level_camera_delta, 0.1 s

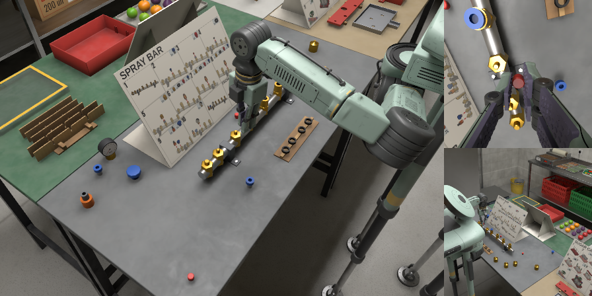R 64 693 710, 0 100 -1, 65 0 -76, 13. Base. Camera 830, 0 75 67, 100 0 0

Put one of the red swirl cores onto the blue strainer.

R510485549501495499497
